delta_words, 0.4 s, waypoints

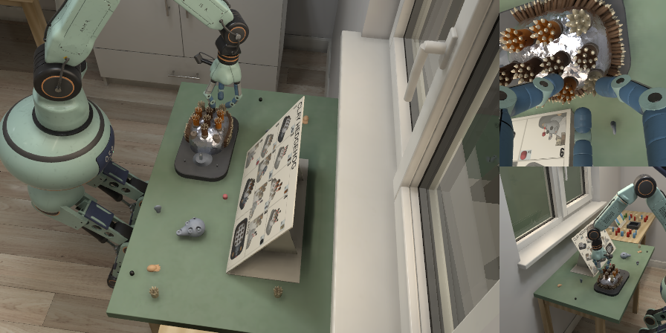R -63 1070 1115, -14 99 -9, 80 17 57, 33, tips 0 -29 147, 19 11 147, -19 11 146. Base. Camera 1210, 2 78 63, 100 -2 0

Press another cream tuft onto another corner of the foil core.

R left 24 up 28 near 77 cw 1 close 5t500507499i500500500m499501500 B500500500
